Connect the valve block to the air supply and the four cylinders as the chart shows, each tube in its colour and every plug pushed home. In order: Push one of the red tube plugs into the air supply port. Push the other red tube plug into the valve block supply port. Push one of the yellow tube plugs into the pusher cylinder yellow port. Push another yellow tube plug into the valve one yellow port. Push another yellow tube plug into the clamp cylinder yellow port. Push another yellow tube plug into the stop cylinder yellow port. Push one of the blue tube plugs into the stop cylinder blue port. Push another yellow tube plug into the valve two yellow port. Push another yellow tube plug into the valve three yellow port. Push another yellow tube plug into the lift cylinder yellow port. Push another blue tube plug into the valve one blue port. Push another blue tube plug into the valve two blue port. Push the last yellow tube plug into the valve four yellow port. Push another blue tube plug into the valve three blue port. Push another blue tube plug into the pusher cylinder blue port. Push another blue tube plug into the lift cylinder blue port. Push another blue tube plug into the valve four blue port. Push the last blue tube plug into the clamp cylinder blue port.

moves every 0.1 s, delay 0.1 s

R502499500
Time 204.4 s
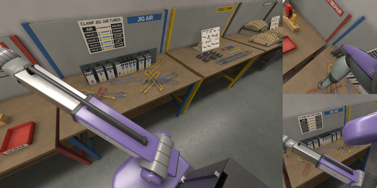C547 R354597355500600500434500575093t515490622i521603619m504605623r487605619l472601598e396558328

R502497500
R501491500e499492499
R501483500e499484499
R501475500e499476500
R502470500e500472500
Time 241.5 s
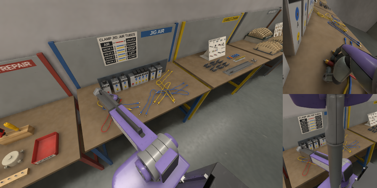C547 R434711422503597524600497500010t517527604i518567605m506536587r492531578l482532570e420658388

Ri500495499
Ri501495499
Rt500502501
Rt500502501i501496499
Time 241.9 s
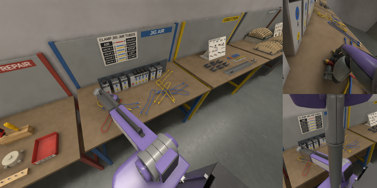C547 R434711422503597524600497500003t518531603i518562604m506536587r492531578l482532570e420658388

Rt500503501i501496499
Rt500504501i501496499
Rt500501501i499500500
Rt500505499i500495497m500499498r500499498l501500499
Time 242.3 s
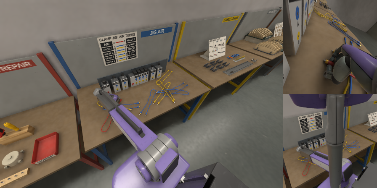C547 R434711422503597524600497500000t518533603i519559604m506536587r492531578l482532570e420658388

Rt501511495i502489493m500498496r500499496l501499497
Rt501515493i503484490m500498496l502499496
R502497499i503485490m500498496r500499496l502499496
R501490499t501515493i502484489m500498496r500499496l502500496
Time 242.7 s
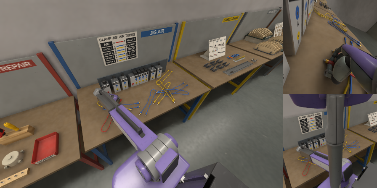C547 R434712422503597524600497500000t518536602i520558603m506534583r492530575l483531567e420658388

R503481495m500499496r500499496l501499496
R506474486501498501500t501510494i502488492m500499496r500499496l501499496
R513473472501496503500t501506497i501492496m500499496r500499496l501499496
R519478456501494505500m500499496r500499496
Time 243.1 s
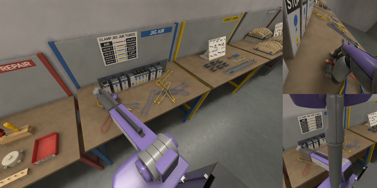C547 R435705419502597525600497501000t517536604i519558604m506533578r492529571l484530562e424651382

R519483451501491507500m500499496r500499496l500500498
R511487455501485511500t501507495i502489493m500499496r500499496
R496490475501481515500t501509494i502488492r500500496l500501499
R480493498499478517500t501511493i503486491m500500497l500501499
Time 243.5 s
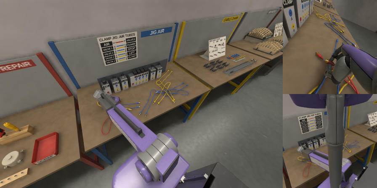C547 R440699402488596525598508516000t518536604i519559604m507531573r492528567l483530559e437644362

R470498521498479517500t501512492i502485490r500500497
R466504537498481514500t502514491i502484489r500500497l500501499
R468509543499485509500t502515490i503484488m500501498
R473512540500490505500
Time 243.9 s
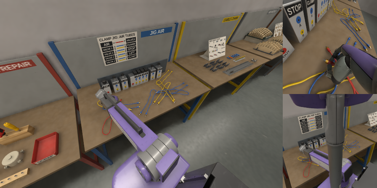C547 R428699410464592517588527539000t518536604i519558604m507532571r492528565l483531557e438642370

R481511532500495502500
R488508523500498501500
R494505514
R498502507t501510494i502488493r500501498
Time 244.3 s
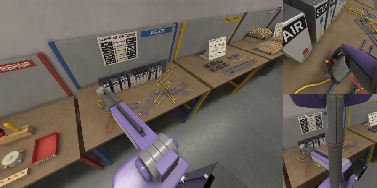C547 R421703420461591514584529545000t518536603i519558604m507532570r492528564l483531556e434645379

Rt500505497i501492496
hold
Ri502491495
hold
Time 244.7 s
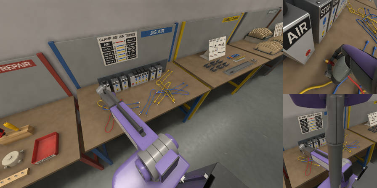C547 R420703422461591514584529545000t518536604i519559605m507532570r492529563l483531556e433646379

R501499500500499500500
hold
R500499501
R496498506497501498500
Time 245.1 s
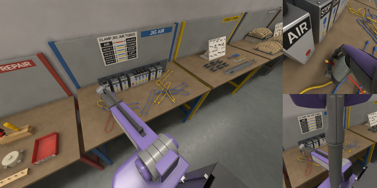C547 R420703422461591514584529546000t518536604i519559605m507532570r492529563l483531556e434646380

R492496514494501497500
R488495520492501496500
R488495522493500496500
R490497518494500497500t501508495i502489493
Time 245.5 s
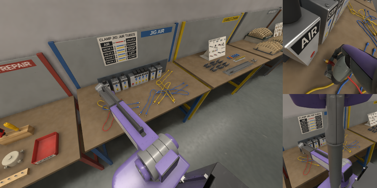C547 R417702427465593508586529543000t518536604i519559605m507532570r492529563l483531556e427644390

R493498513496500498500t501509494i502488492
R496498508t501511493i502486491
R499498504t500506496i499491494
Ri500491495
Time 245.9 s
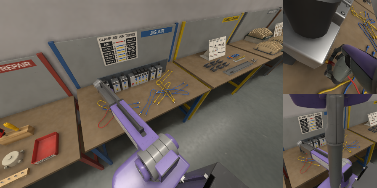C547 R414702431467594503586529541000t518536604i519559604m507532570r492529563l483531556e424643395

R501499500t501506496
Ri502491495
hold
hold
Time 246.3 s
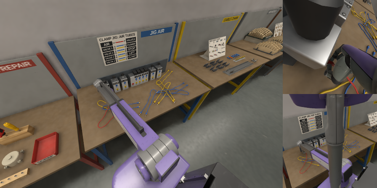C547 R414702431467594503586529541000t519536604i519559605m507532570r492529563l483531556e424643395

R500498501
R499498502
R498498504
R498498504
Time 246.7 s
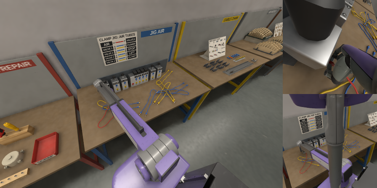C547 R414702432467594503586529541000t519536604i519559605m507532570r492529563l483531556e423643396

R499499505
R499499505
R499499504t500507495i502489493
Rt501509494i502488492
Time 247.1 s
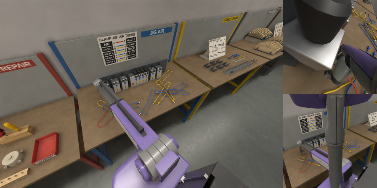C547 R413701434467594503586529541000t518536603i519559605m507532570r492529563l483531556e422643398

Rt501511494i502486491
Rt502512493i502485490
R499499502500500500500t502513492i502484488
Rt502514491i503483488
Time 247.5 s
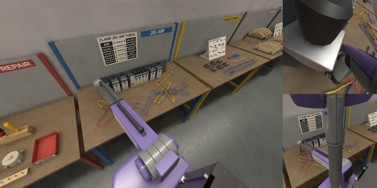C547 R413701434467594503586529541000t517536603i519559604m507532570r492529563l483531556e422643398

hold
Rt503514491
hold
hold
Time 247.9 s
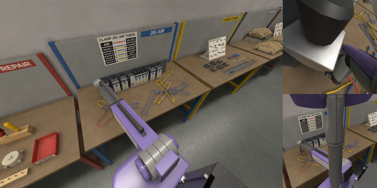C547 R413701434467594504587529541000t517537603i519559604m507532570r492529563l483531556e422643398

R499499502
R498499503
R498499504498499499500
R498498504497499498500
R498498503497501499500
R498499503499503500500
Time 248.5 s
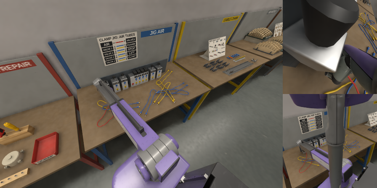C547 R413701434469595501587528540000t517537603i519559604m507532570r492529563l483531556e421643400

R498500503501501501500
R498500504503498502500
R499501504504496502500
R499501504504496502500
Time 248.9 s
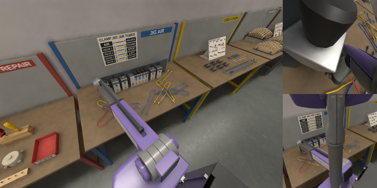C547 R413701434467594504586529541000t516537603i519559604m507532570r492529563l483531556e422643398

R498501504503499502500
R497500504502502501500
R497499503499502500500
R498498503497500498500
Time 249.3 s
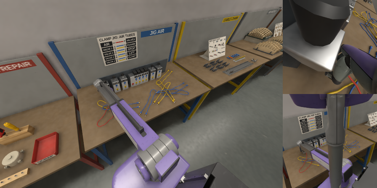C547 R412702435465594507586529541000t516537603i519559604m507532570r492529563l483531556e422644397

R498499504
R498499504498499499500
hold
hold
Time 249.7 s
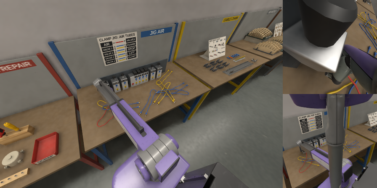C547 R412702435467594504587529541000t516537603i519559604m507532570r492529563l483531556e422643399

hold
R498499504
hold
R497500504503500501500
R497500504505500503500
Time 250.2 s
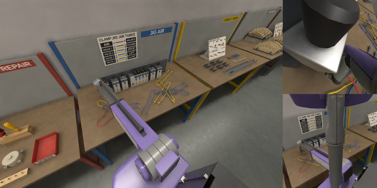C547 R412702435466594505587529541000t516537603i519559604m507532570r492529563l483531556e421643399

R498500504504498502500
R499499504500495500500
R499498504497497498500
R497498505495501498500
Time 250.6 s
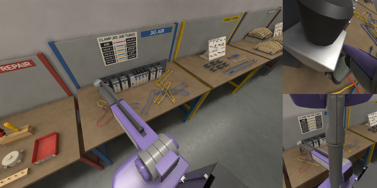C547 R412702435465594505585529544000t517537603i519559604m507532570r492529563l483531556e422644398

R497497504495505497500
R496497504494505497500
R497497504495501498500
R498497505497496499500
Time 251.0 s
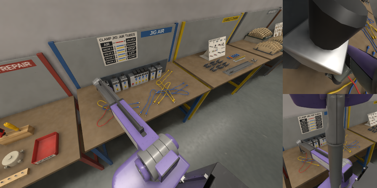C547 R412702435469595501588529537000t516537603i519559605m507532570r492529563l483531556e419643402

R498498505501495501500
R498499505504498502500
R498499504504500502500
hold
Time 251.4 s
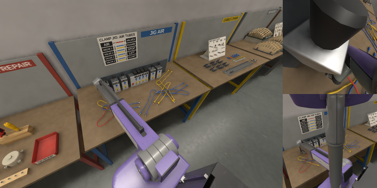C547 R412702436467594503587529541000t516537603i519559605m507532570r492529563l483531556e421643400

hold
R500498500
R502499496
R502499496
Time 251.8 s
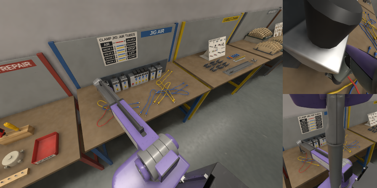C547 R412702435467594504587529541000t517537603i519559605m507532570r492529563l483531556e421643399

R502498497
Rt501513492i503485489
Rt501514491i504483488
hold
